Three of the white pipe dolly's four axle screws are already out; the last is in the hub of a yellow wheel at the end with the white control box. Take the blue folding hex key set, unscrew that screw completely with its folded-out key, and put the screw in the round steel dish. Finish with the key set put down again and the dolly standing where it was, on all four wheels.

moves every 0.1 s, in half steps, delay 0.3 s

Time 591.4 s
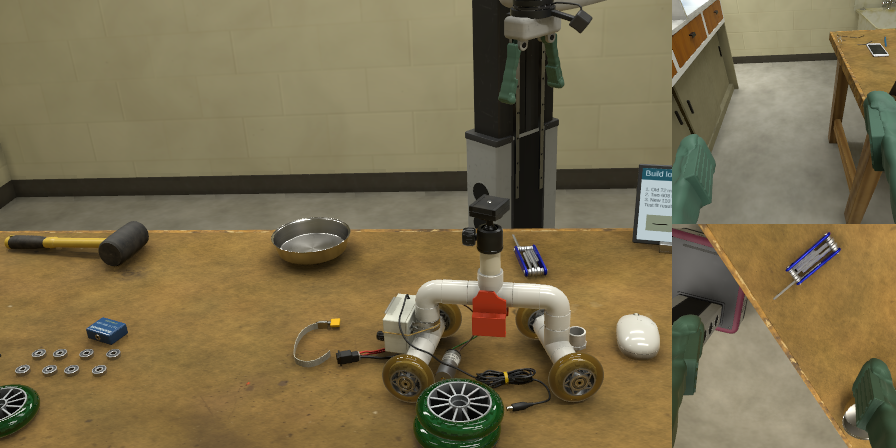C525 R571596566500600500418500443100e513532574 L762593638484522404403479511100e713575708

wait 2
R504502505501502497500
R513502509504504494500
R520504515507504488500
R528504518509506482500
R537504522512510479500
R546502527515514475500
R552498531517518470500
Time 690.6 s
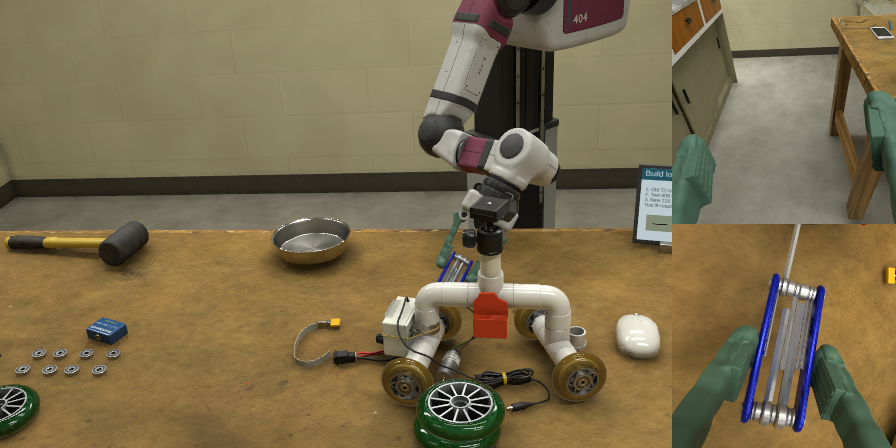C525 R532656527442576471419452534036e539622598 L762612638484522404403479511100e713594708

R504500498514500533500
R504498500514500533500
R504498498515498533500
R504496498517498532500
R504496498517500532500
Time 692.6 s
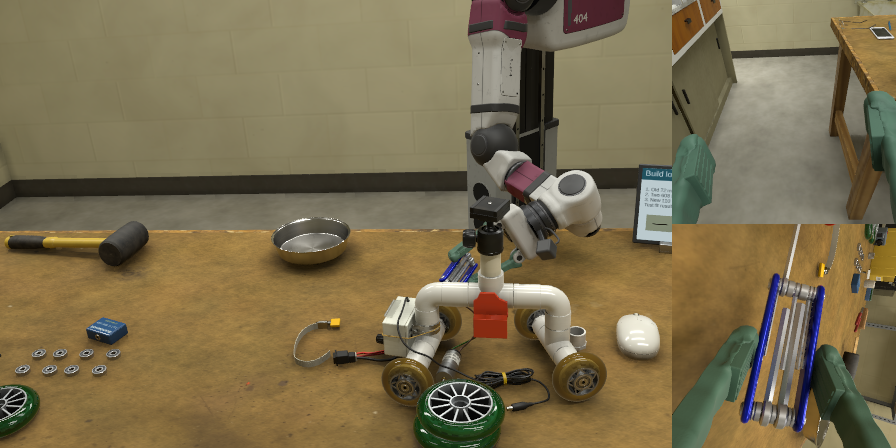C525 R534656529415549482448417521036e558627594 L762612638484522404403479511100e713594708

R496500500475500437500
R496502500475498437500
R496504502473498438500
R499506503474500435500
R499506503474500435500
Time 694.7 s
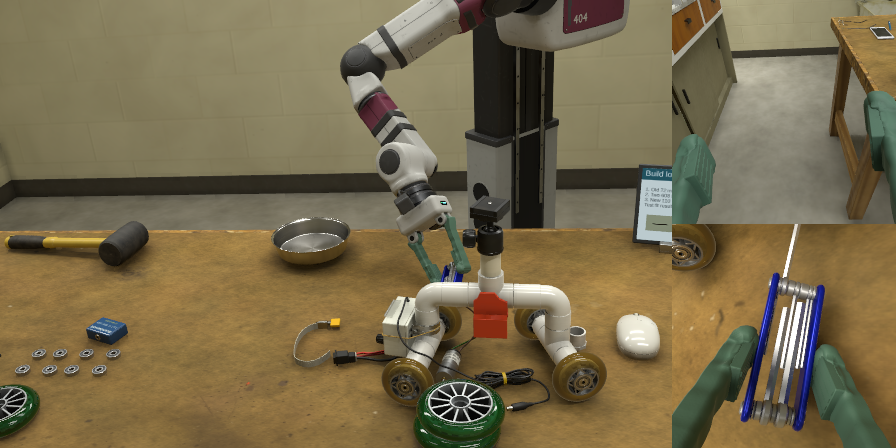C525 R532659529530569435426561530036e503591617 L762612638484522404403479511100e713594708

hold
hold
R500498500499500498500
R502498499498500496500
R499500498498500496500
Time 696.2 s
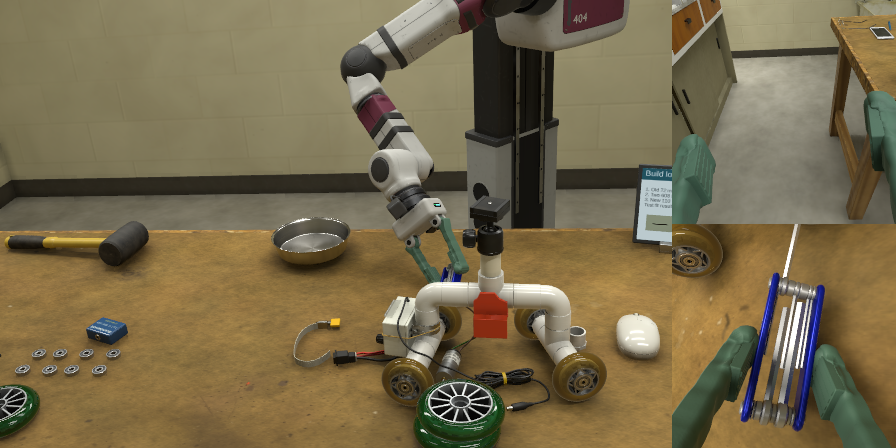C525 R531660529536565433432567529036e503591618 L762612638484522404403479511100e713594708

R499496498512498530500
R500496500514498533500
R502494499514500533500
R502494499514500533500
R502494499514498533500
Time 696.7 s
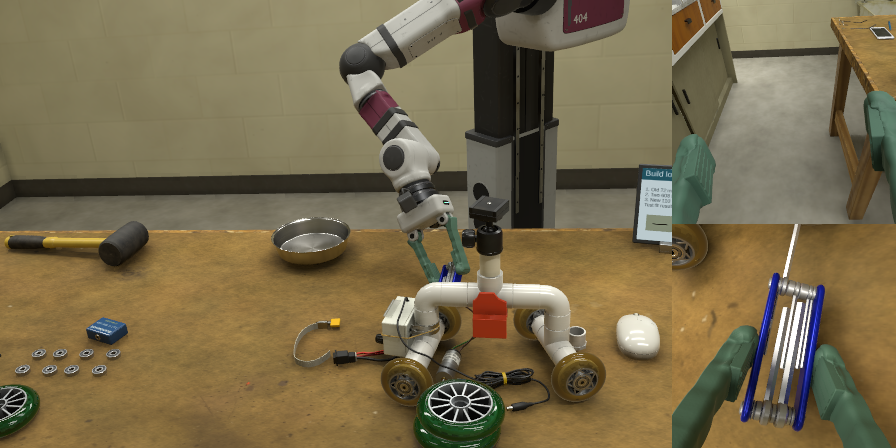C525 R531659528524574438422553533036e502590615 L762612638484522404403479511100e713594708

R504496498514498533500
R504496498514500533500
R502496499514500535500
R502496499514498535500
R504498498514498533500
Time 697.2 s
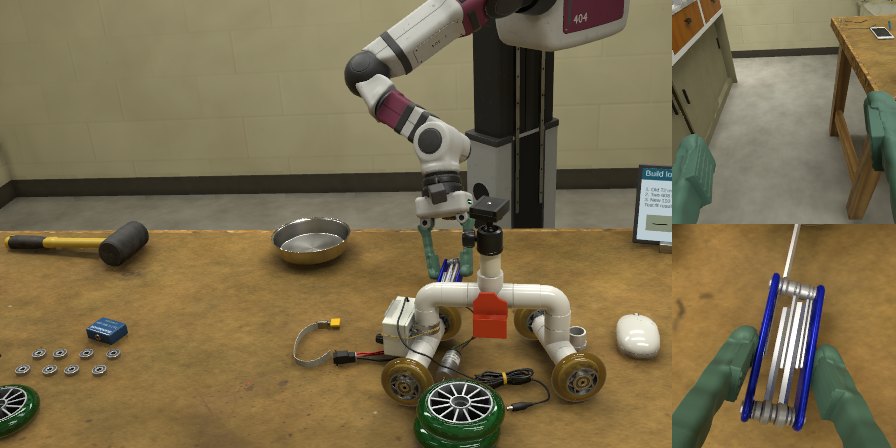C525 R531658528498586448410520538036e505594609 L762612638484522404403479511100e713594708

R504498498512500534500
R504498498512500534500
R504496498514500535500
R504496498514500535500
R504498498514498533500
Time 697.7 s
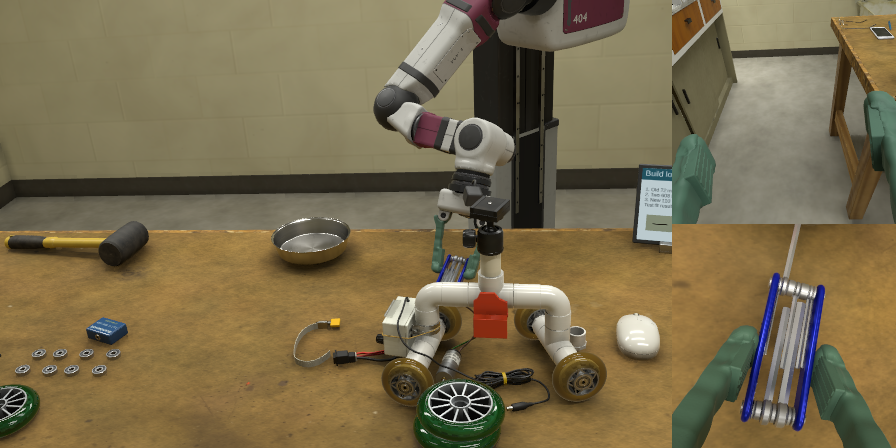C525 R532657528469586460409485538036e519610603 L762612638484522404403479511100e713594708

R504498498514498533500
R504498498514500535500
R504500498514500535500
R504500498514498533500
R504498498514498533500
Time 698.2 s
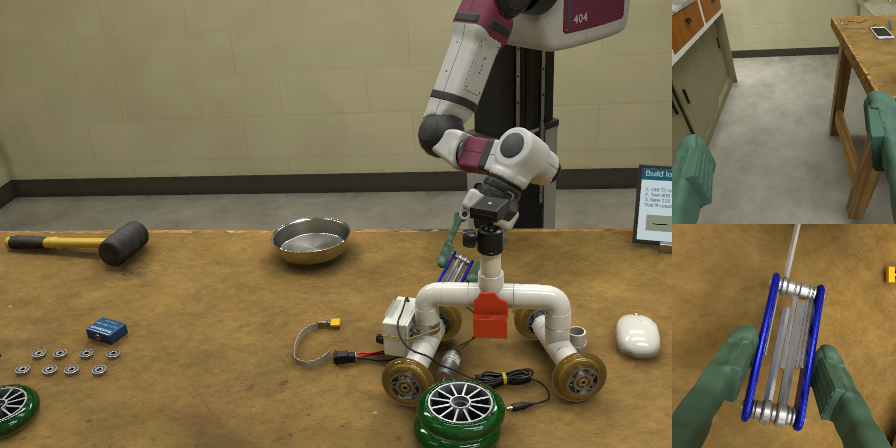C525 R533656528445578470417455534036e539622598 L762612638484522404403479511100e713594708

R504498498514498533500
R504498498514500533500
R504498498515500533500
R504496498517498532500
R504496498517498532500
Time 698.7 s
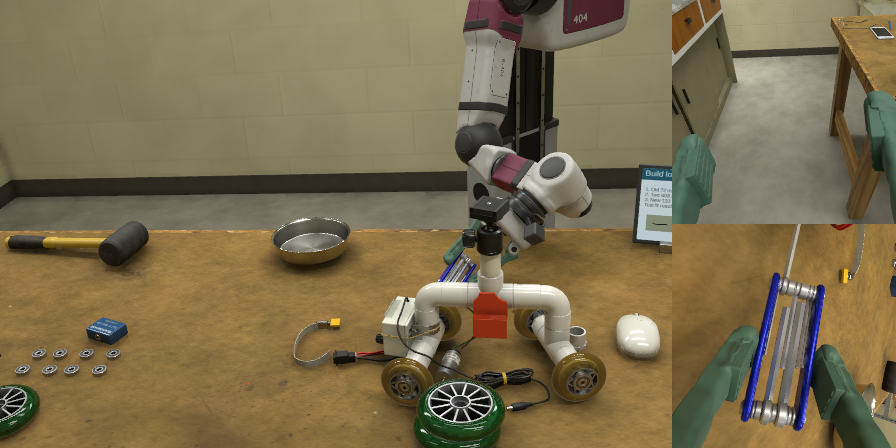C525 R534656527420557480440424525036e555626594 L762612638484522404403479511100e713594708

R504498498517498532500
R504498498517498532500
R504498498515498531500
R503498501514498529500
R504498503
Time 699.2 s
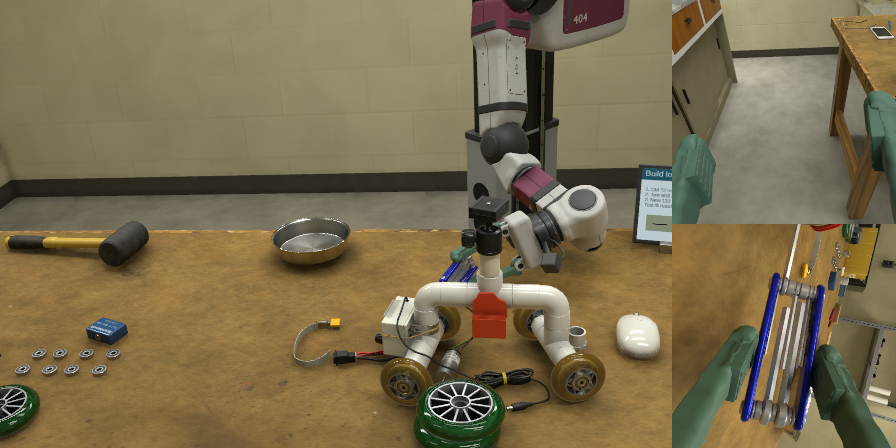C525 R535655527406531487467406511036e565626589 L762612638484522404403479511100e713594708

R503498507499500498500
R501498511493500486500
R499500512488500475500
R497502508480502463500
R495504504473504453500
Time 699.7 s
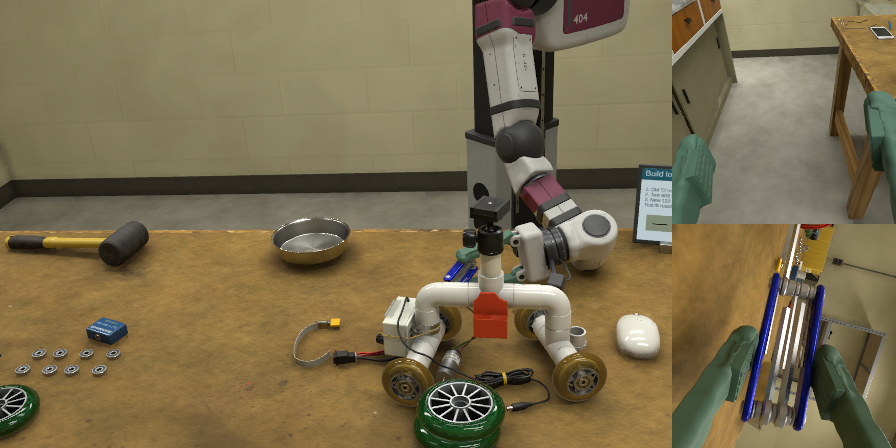C525 R536655527402515488484401503036e570625586 L762612638484522404403479511100e713594708

R493504503472504445500
R493502503472502440500
R495500503472500440500
R494500501472500440500
R494502501473500438500
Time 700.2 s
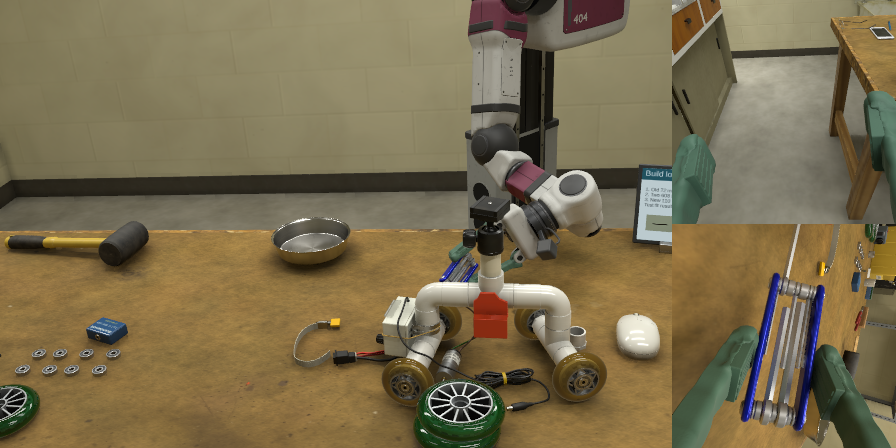C525 R535656529412544484453414519036e559627594 L762612638484522404403479511100e713594708

R494502501475500437500
R494502501475500437500
R496504502475500437500
R497504504475498437500
R497504504475498437500
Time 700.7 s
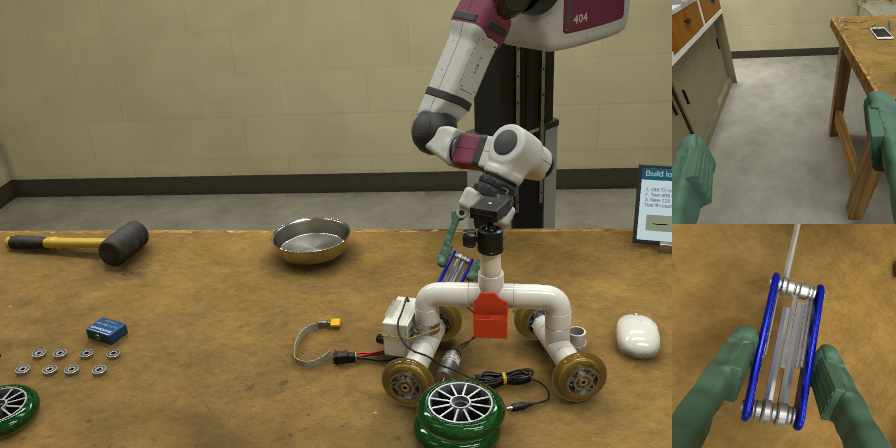C525 R533657529449580467415461536036e530619602 L762612638484521404403479511100e713594708

R499504503474500439500
R498504501476500445500
R496502497481500456500
R494502496484500466500
R495502498487500477500
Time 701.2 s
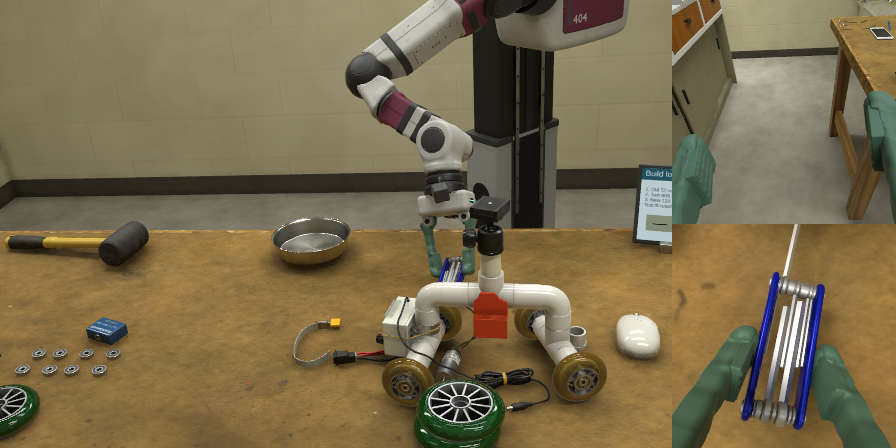C525 R532658530504584446412529537036e504592612 L762612638484521404403479511100e713594708

R497500499491500486500
R497500499496500491500
R498502496497500493500
hold
hold
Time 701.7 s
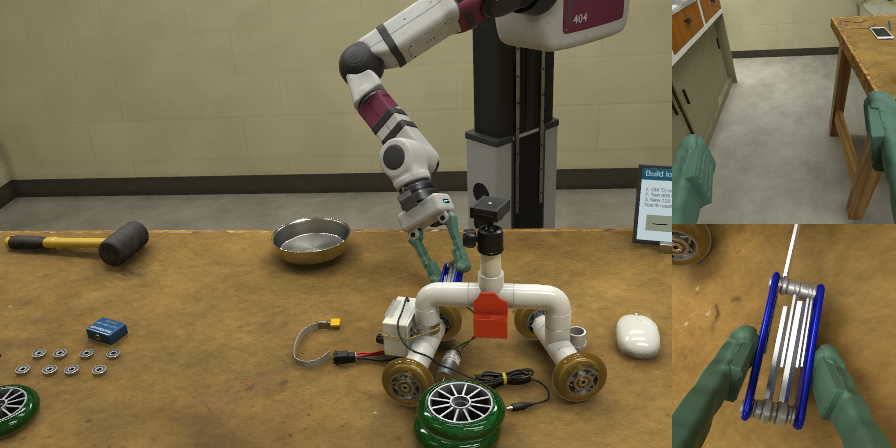C525 R532659530528572436424558531036e502590617 L762612638484522404403479511100e713594708

hold
R499498503499500498500
R499498503498500496500
R498498501498500496500
hold
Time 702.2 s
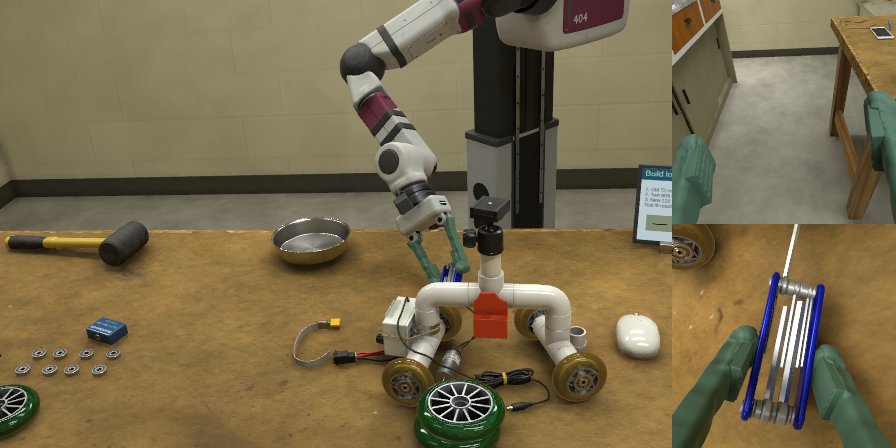C525 R531659529530570435426560531036e503590617 L762612638484522404403479511100e713594708

hold
R500500500499500498500
R500500500498500496500
R500500500498500496500
R499500498498500496500
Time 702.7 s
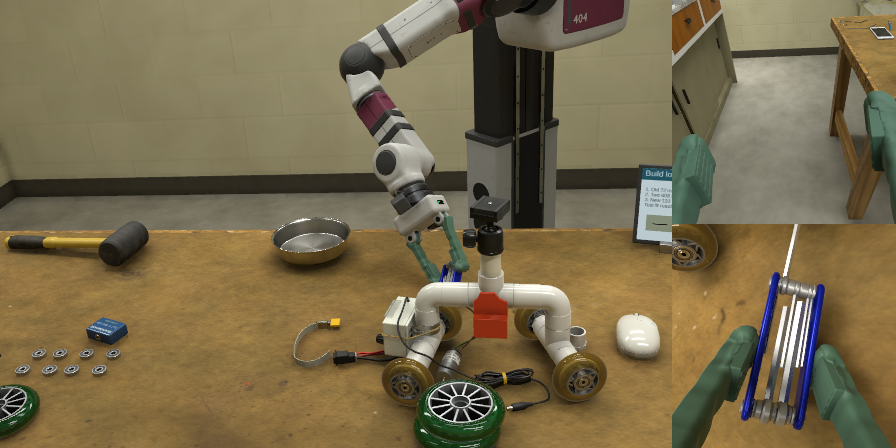C525 R531659529532568434428563530036e502590618 L762612638484522404403479511100e713594708

R499500498498500496500
R499500498498500496500
R499500498498500496500
R499500498498500496500
hold
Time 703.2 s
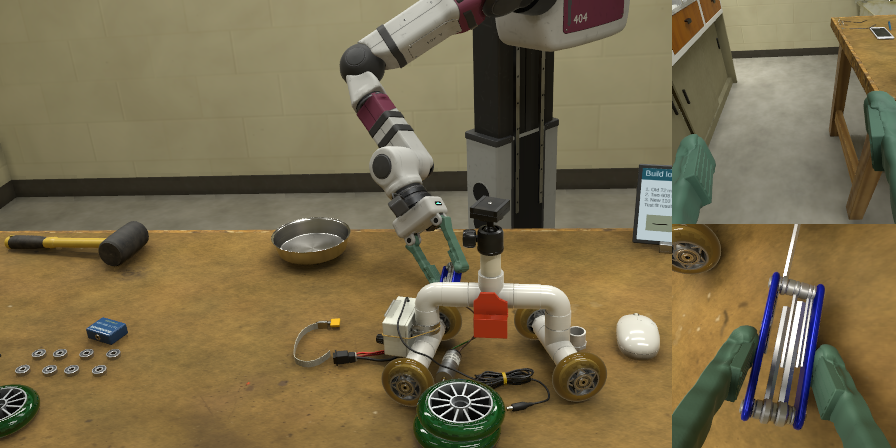C525 R531659529535566433430566529036e503590618 L762612638484522404403479511100e713594708

hold
R499498498503502507500
R499498498507502514500
R500498500508500523500
R502496499512500530500
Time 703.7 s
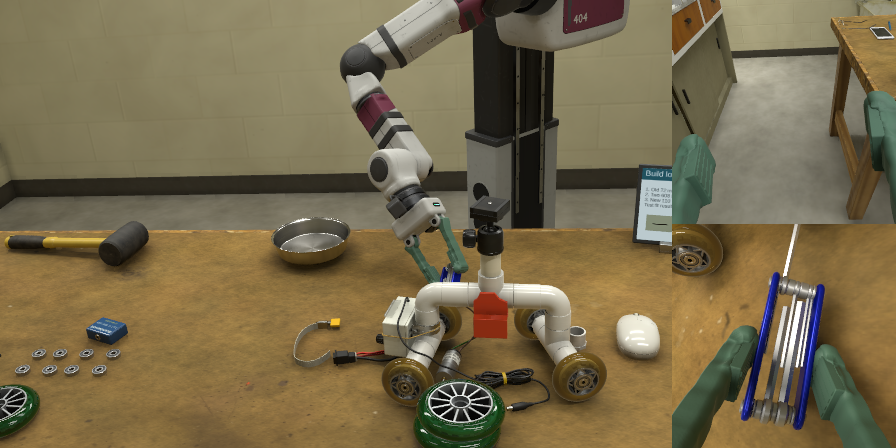C525 R531659529535565433431566529036e503591617 L762612638484522404403479511100e713594708

R502494499514500533500
R502494499514498533500
R502494499514498533500
R502494499514498533500
R502496499514498533500
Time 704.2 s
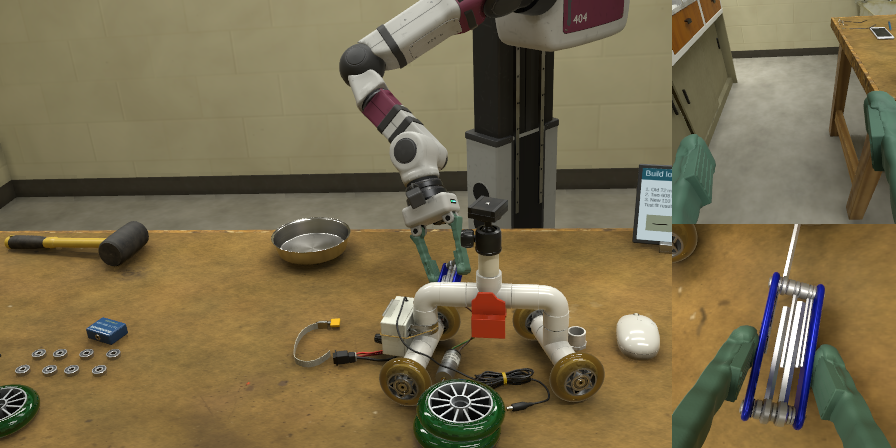C525 R531659529515579440417543535036e503590615 L762612638484522404403479511100e713594708

R504496498514500533500
R504496498514500533500
R502496499514500533500
R502498499513498536500
R504498498513498536500
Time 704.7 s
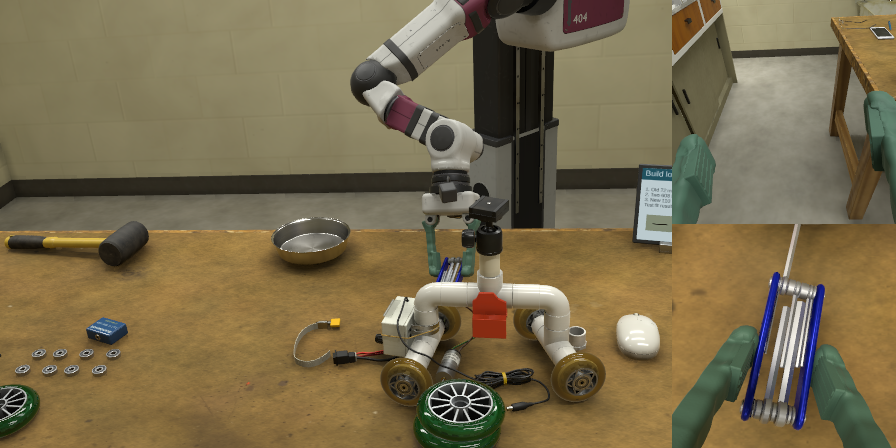C525 R531657528489587452408510539036e507597608 L762612638484522404403479511100e713594708

R504496498514500533500
R504496498514500533500
R504498498514498535500
R504498498514498535500
R504498498512500534500
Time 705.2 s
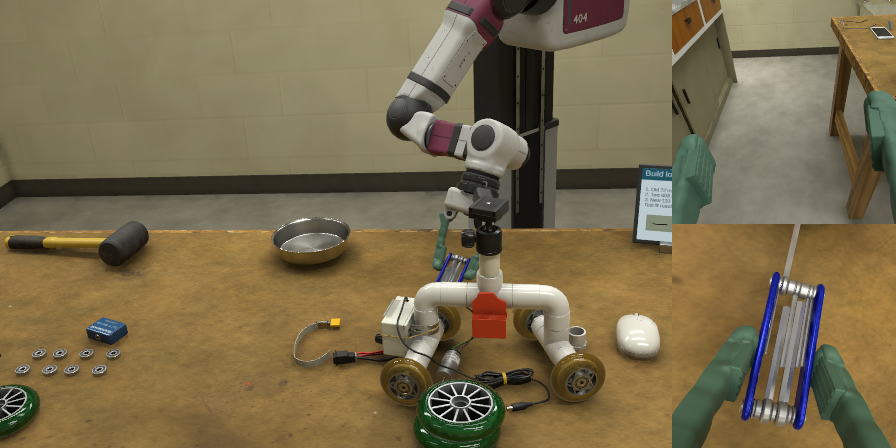C525 R532656528461584463411475538036e523613603 L762612638484522404403479511100e713594708

R504500498512500534500
R504498498514498535500
R505498497514498533500
R505498497514500533500
R504498498514500533500
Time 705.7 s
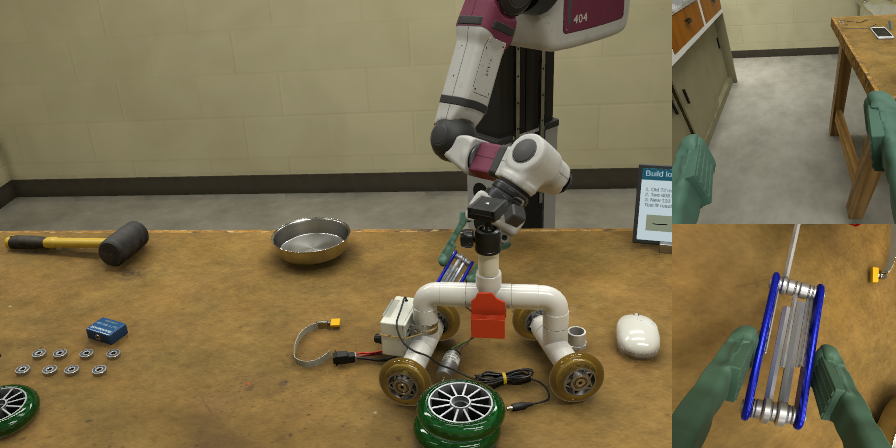C525 R533656528435571473425443532036e542624598 L762612638484522404403479511100e713594708

R504498498515498533500
R504498498515498533500
R504498498515498533500
R504496498517498532500
R504496498517498532500
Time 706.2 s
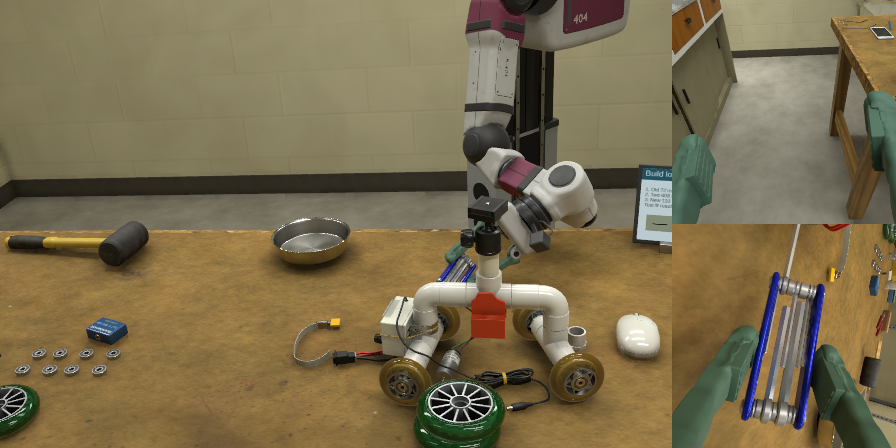C525 R534656527415549482447418522036e557627593 L762612638484522404403479511100e713594708

R504498498517498532500
R504498498515498533500
R504498500514498529500
R504498503
R502498508499500498500
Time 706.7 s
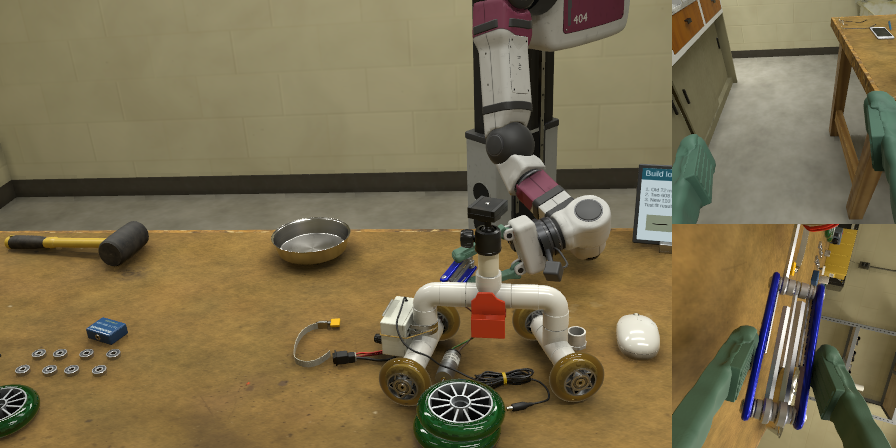C525 R535655527404526486473404508036e567626588 L762612638484522404403479511100e713594708

R501498511493502486500
R499500512488502475500
R497502508480502463500
R495502504473502453500
R493502503472502445500
